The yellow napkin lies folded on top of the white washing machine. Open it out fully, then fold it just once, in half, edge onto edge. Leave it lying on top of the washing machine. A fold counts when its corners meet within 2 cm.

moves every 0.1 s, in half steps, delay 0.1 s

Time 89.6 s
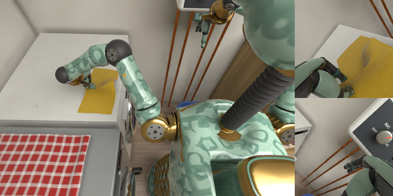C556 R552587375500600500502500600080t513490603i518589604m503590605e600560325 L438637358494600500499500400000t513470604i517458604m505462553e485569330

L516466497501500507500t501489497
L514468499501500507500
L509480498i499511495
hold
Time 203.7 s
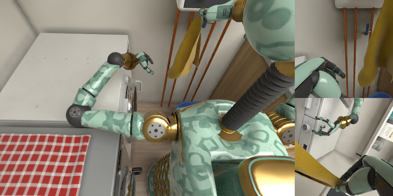C556 R551570384483542589402500481000t512534605i514545606m505538553e626566325 L508623373567575499498500400032t512491605i512430605m505463562e452605302

hold
hold
hold
hold
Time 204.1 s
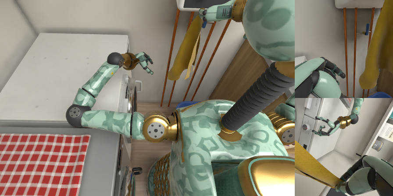C556 R550570384483542589402500481000t512534605i514545606m505538553e626566325 L507623373567574499498500400032t512491605i512430605m505463562e452605302

hold
hold
hold
hold
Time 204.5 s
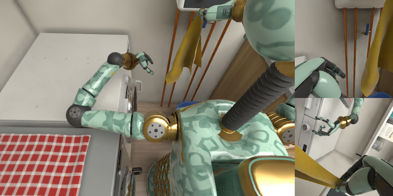C556 R551570384483542589402500481000t512534605i514545606m505538553e626566325 L508623373567575499498500400032t512491605i512430605m505463562e452605302

hold
hold
hold
hold
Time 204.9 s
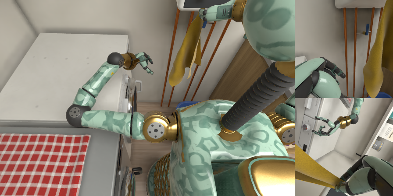C556 R550570384482542589402500481000t512534605i514545606m505538553e626566325 L508623373567574499498500400032t512491605i512430605m505463562e452605302

hold
hold
hold
hold
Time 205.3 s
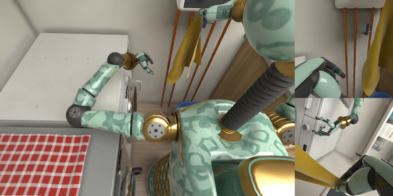C556 R550570384483542589402500481000t512534605i514545606m505538553e626566325 L508623373567574499498500400032t512491605i512430605m505463562e452605302

hold
hold
hold
hold
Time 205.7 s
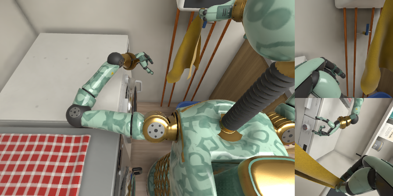C556 R550570384483542589402500481000t512534605i514545606m505538553e626566325 L508623373567574499498500400032t512491605i512430605m505463562e452605302

hold
hold
hold
hold
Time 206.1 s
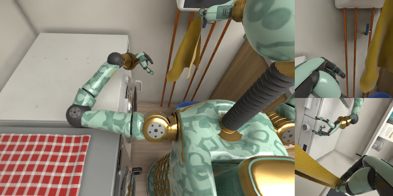C556 R550570384483542589402500481000t512534605i514545606m505538553e626566325 L508623373567574499498500400032t512491605i512430605m505463562e452605302

hold
hold
hold
hold
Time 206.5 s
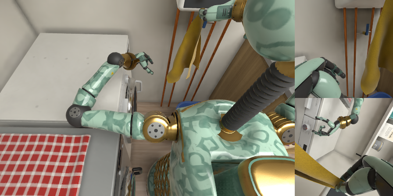C556 R550570384483542589402500481000t512534605i514545606m505538553e626566325 L508623373567574499498500400032t512491605i512430605m505463562e452605302

hold
hold
hold
hold
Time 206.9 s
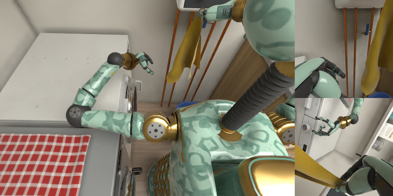C556 R550570384483542589402500481000t512534605i514545606m505538553e626566325 L508623373567574499498500400032t512491605i512430605m505463562e452605302

hold
R504508488496488495500 L502504496
R506518480489476490500 L503510495501502498500
R506520479486472488500 L505514494499504497500
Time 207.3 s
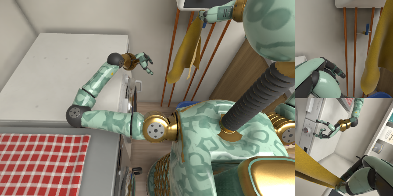C556 R551572382477546586404503472000t512534605i514545606m505538553e627568327 L508624372567574499498501400032t512491605i512430605m505463562e452605302

R505520478486472488500 L505514494498504499500
R505520478486472488500 L505512496500504500500
R504520475484474487500 L503512495501504498500
R504520475484474487500 L504512493501504498500
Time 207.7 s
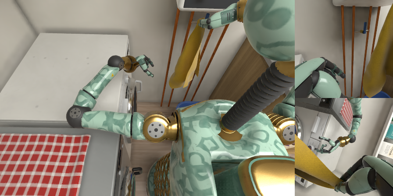C556 R551577378465558573412507453000t512534605i514545606m505538553e626572331 L508627372568573496495500400032t512491605i512430605m505463562e452606302

R503518477486472488500 L504512493501504498500
R505520478486472488500 L505512494498504499500
R505520478486472488500 L505512496498504499500
R505520478486472488500 L505512494501504498500
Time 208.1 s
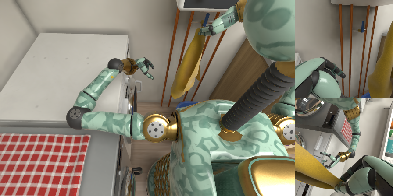C556 R551582373456569558425508434000t512534605i514545606m505538553e623574335 L509630371569572494492500400032t512491605i512430605m505463562e452607301

R505520478486472488500 L505512494501504498500
R505520478486474488500 L504512493500504500500
R503520477486474488500 L504512493500504500500
R502520479486472488500e463518524 L505512494501504498500
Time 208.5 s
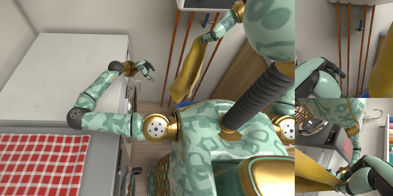C556 R551586368453578541441506420000t512534605i514545606m505538553e618576339 L509633370569572492489500401032t512491605i512430605m505463562e452607301

R502522479486472488500 L505512494499504497500
R502522479484474487500 L503512495498504499500
R504520479486474488500 L503510495500504500500
R503512486492484494500 L505506496
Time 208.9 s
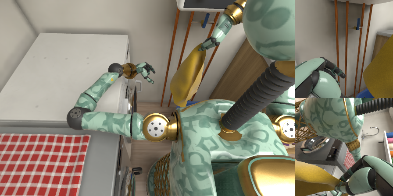C556 R552591363453586522459501409000t512533605i514545606m505538553e611579342 L510636369570571490485500401032t512491605i512430605m505463562e452608301

hold
hold
R505500496
hold
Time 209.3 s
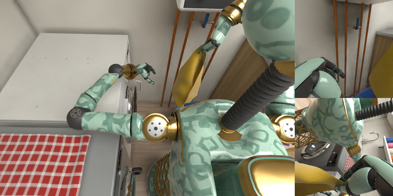C556 R552591362453586520461500408000t512533605i514545606m505538553e610579343 L510636369570571490485500401032t512491605i512430605m505463562e452608301

hold
hold
hold
R502502496
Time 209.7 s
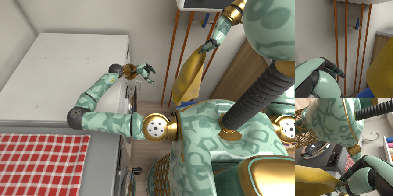C556 R552591363454586520461500408000t512533605i514545606m505538553e610579343 L510636369570571490485500401032t512491605i512430605m505463562e452608301

hold
R504502497
hold
hold
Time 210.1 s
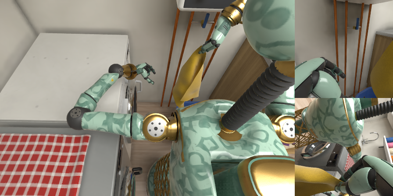C556 R552592363454586520461500408000t512533605i514545606m505538553e610579343 L510636369570571490485500401032t512491605i512430605m505463562e452608301

hold
hold
hold
hold
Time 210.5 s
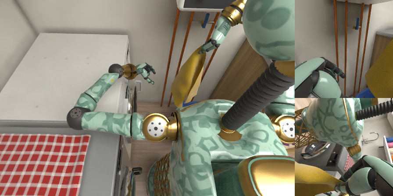C556 R552592363454586520461500408000t512533605i514545606m505538553e610579343 L510636369570571490485500401032t512491605i512430605m505463562e452608301

hold
hold
hold
hold
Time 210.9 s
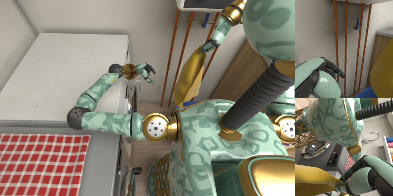C556 R552592363454586520461500408000t512533605i514545606m505538553e610579343 L510636369570571490485500401032t512491605i512430605m505463562e452608301

hold
hold
hold
hold
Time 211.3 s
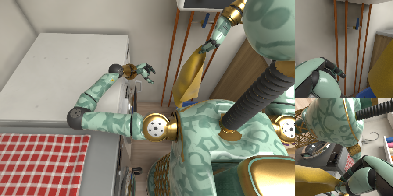C556 R552592363454586520461500408000t512533605i514545606m505538553e610579343 L510636369570571490485500401032t512491605i512430605m505463562e452608301

hold
hold
hold
hold
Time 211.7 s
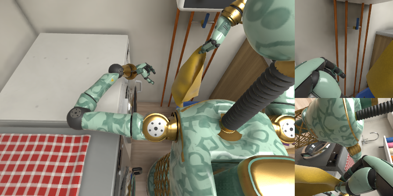C556 R552592363454586520461500408000t512533605i514545606m505538553e610579343 L510636369570571490485500401032t512491605i512430605m505463562e452608301

hold
hold
hold
hold
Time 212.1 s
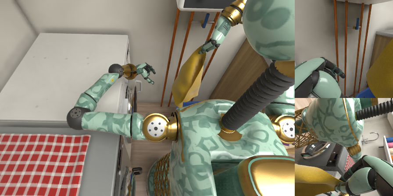C556 R552592363454586520461500408000t512533605i514545606m505538553e610579343 L510636369570571490485500401032t512491605i512430605m505463562e452608301

hold
hold
hold
hold
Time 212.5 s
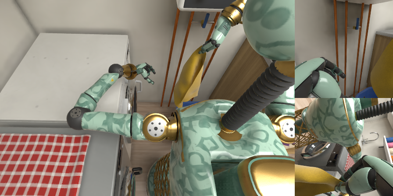C556 R552592363454586520461500408000t512533605i514545606m505538553e610579343 L510636369570571490485500401032t512491605i512430605m505463562e452608301

hold
hold
hold
hold
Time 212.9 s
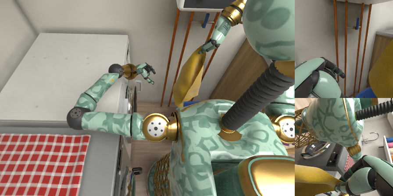C556 R552592363454586520461500408000t512533605i514545606m505538553e610579343 L510636369570571490485500401032t512491605i512430605m505463562e452608301

hold
hold
hold
hold
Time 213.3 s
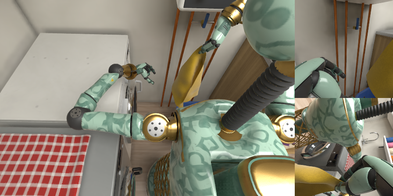C556 R552592363454586520461500408000t512533605i514545606m505538553e610579343 L510636369570571490485500401032t512491605i512430605m505463562e452608301

hold
hold
hold
hold
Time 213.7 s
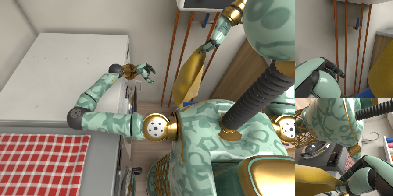C556 R552592363454586520461500408000t512533605i514545606m505538553e610579343 L510636369570571490485500401032t512491605i512430605m505463562e452608301

hold
hold
hold
hold
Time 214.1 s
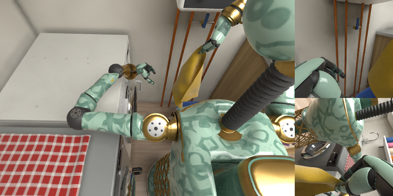C556 R552592363454586520461500408000t512533605i514545606m505538553e610579343 L510636369570571490485500401032t512491605i512430605m505463562e452608301

hold
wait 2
Re491512509
Re488524514
R502502496e483526516
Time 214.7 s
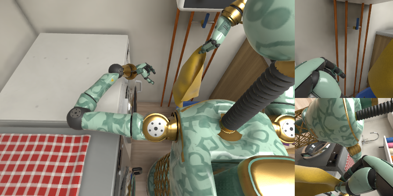C556 R552591363453586520461500408000t512533605i514545606m505538553e610581344 L510636369570571490485500401032t512491605i512430605m505463562e452608301

Re481526515
Re479524514
Re480522512
R500502500500510500500e486520511
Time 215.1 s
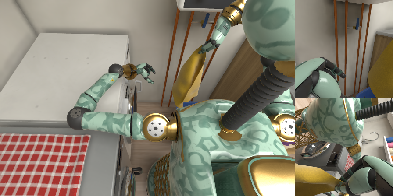C556 R552592363453586520461500408000t512533605i514545606m505538553e607587347 L510636369570571490485500401032t512491605i512430605m505463562e452608301

R496502507500524500500e496516507
R494504512500532500500
R493504514500534500500
R493504514500536500500
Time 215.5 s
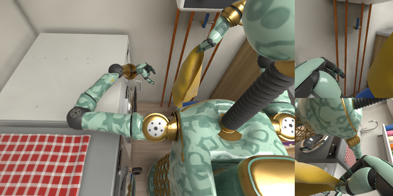C556 R550592366459587529443500418000t512533605i514545606m505538553e608589348 L510636369570571490485500401032t512491605i512430605m505463562e452608301

R492502516502536501500
R492502516502536501500
R493502514499536502500
R493502514499534502500
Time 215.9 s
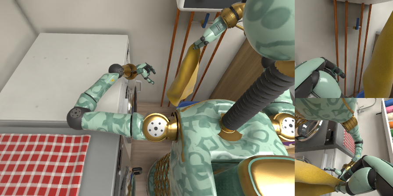C556 R548593370468587539422500437000t512533605i514545606m505538553e611589347 L510636369570571490485500401032t512491605i512430605m505463562e452608301

R494504517502534501500
R492504516502536501500
R492502516500536500500
R492502516500534500500
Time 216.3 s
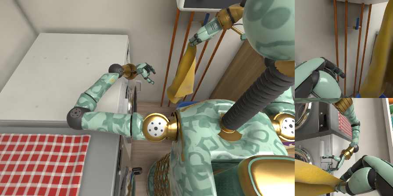C556 R546594375480587546408500460000t512533605i514545606m505538553e613588346 L510636369570571490485500401032t512491605i512430605m505463562e452608301

R492502516502534501500
R492502516501536503500
R492504516501536503500
R492504516500534500500
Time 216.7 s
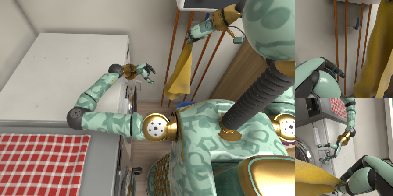C556 R544594379492586550401500486000t512534605i514545606m505538553e612585345 L510636369570571490485500401032t512491605i512430605m505463562e452608301

R492502516500534500500
R491502518502536501500
R491502518502536501500e473492500
R492502516500536500500
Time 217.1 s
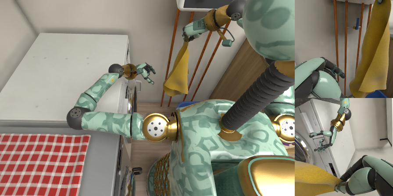C556 R542595384506586550401500512000t512534605i514545606m505538553e608582345 L510636369570571490485500401032t512491605i512430605m505463562e452608301

R492504516500534500500
R489502517503532499500e450522510
R491502518502534501500e426558523
R493504519501538503500e418562516
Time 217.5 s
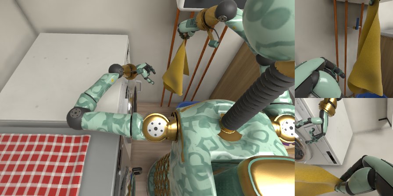C556 R540595388519586547407500537000t512534605i514545606m505538553e597586347 L510636369570571490485500401032t512491605i512430605m505463562e452608301

R494504520499538502500e426542500
R493504519500536500500e429522489
R494504517501536498500e434512480
R495504509501526498500e451504482
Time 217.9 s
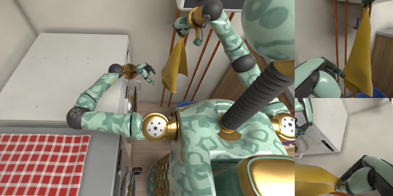C556 R538596393530587539421500562000t513534605i514545606m505538553e582592345 L510636369570571490485500401032t512491605i512430605m505463562e452608301

R499502502e476502490
R503500499502502501500
hold
hold
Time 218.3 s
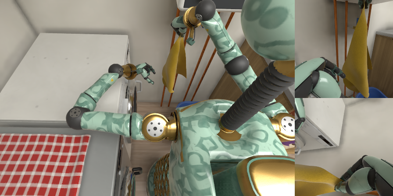C556 R538596393532587538424500566000t513534605i514545606m505538553e579593344 L510636369570571490485500401032t512491605i512430605m505463562e452607301

hold
hold
hold
R505500496
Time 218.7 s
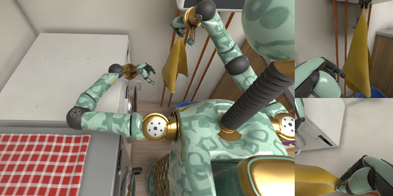C556 R538596393532587538424500565000t513534605i514545606m505538553e579593344 L510636369570571490485500401032t512491605i512430605m505463562e452607301

hold
hold
hold
hold
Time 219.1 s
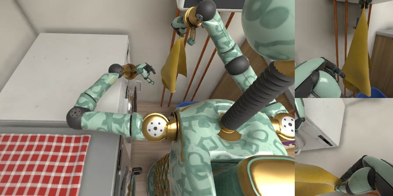C556 R538596393532587538424500565000t513534605i514545606m505538553e580593344 L510636369570571490485500401032t512491605i512430605m505463562e452607301

hold
hold
hold
hold
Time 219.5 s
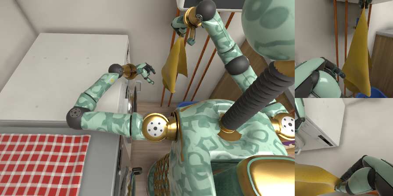C556 R538596393532587538424500565000t513534605i514545606m505538553e580593344 L510636369570571490485500401032t512491605i512430605m505463562e452607301

hold
hold
hold
hold
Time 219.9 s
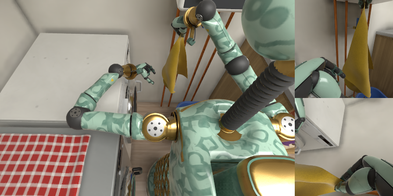C556 R538596393532587538424500565000t513534605i514545606m505538553e580593344 L510636369570571490485500401032t512491605i512430605m505463562e452607301

hold
hold
hold
hold
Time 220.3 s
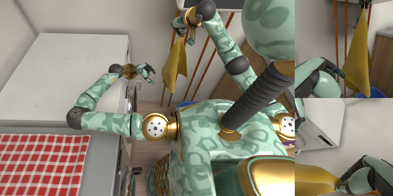C556 R538596393532587538424500565000t513534605i514545606m505538553e580593344 L510636369570571490485500401032t512491605i512430605m505463562e452607301

hold
hold
hold
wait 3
R515508488498484499500e523512512
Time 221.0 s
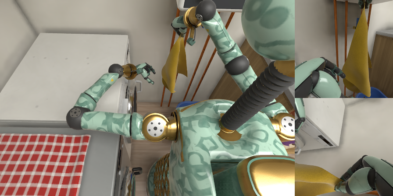C556 R538596393532587538424500565000t513534605i514545606m505538553e580593344 L510636369570571490485500401032t512491605i512430605m505463562e452607301

R526514480496468500500e549522523
R531518478495462502500e558522523
R532518476493462501500e559516517
R531518475493462501500e559510512
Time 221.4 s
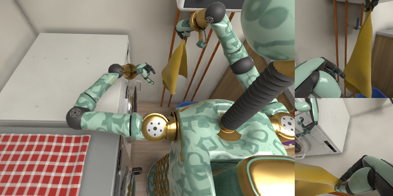C556 R542600390523588542412501547000t513534605i514545606m505538553e592597349 L510636369570571490485500401032t512491605i512430605m505463562e452608301

R528518476493462501500e552510508
R528518476493462501500e549508505
R528516476493462501500e554502500
R530518477493460501500e550502499
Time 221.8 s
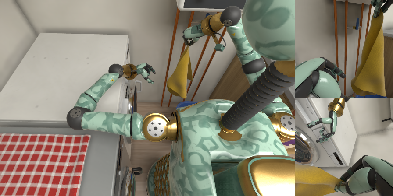C556 R548603385511590543402502520000t512534605i514545606m505538553e605599350 L510636369570571490485500401032t512491605i512430605m505463562e452608301

R530518477493460501500e545506496
R529518479493462501500e539502495
R529518479493462501500e534498495
R527518478493462501500e533498492
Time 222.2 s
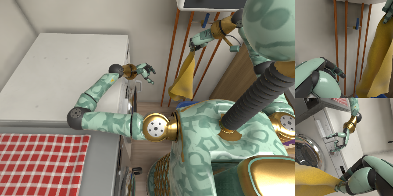C556 R553607381498592540400502490000t512534605i514545606m505538553e615600349 L510636369570571490485500401032t512491605i512430605m505463562e452608301

R527518478493462501500e526498493
R529518479492462498500e519500494
R527518478493462496500e511500497
R527520478494464495500e508500497
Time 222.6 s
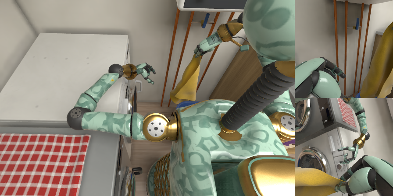C556 R558611377487594533408501462000t512534605i514545606m505538553e620600347 L510636369570571490485500401032t512491605i512430605m505463562e452608301

R527520478495464493500e503500499
R527522478495462493500e500496500
R525522477495462493500
R525522477494464490500
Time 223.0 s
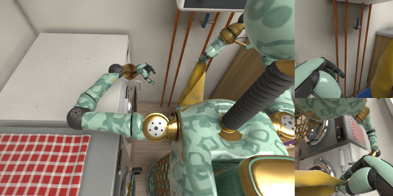C556 R564616372483595525422503438000t512534605i514545606m505538553e622600347 L510636369570571490485500401032t512491605i512430605m505463562e452608301

R525522477494464490500e492494503
R524522479496462491500e496490498
R525520477496462491500e496490498
R525520477496464491500e492488503
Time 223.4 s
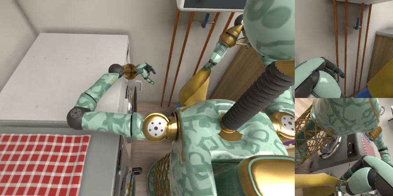C556 R569621367484597517443504418000t512534605i514545606m505538553e621599347 L510636369570571490485500401032t512491605i512430605m505463562e452608301

R525522477496464491500e496486498
R525524477494462490500e491486500
R524522479494462490500e488488501
R524522479495464493500e489492503
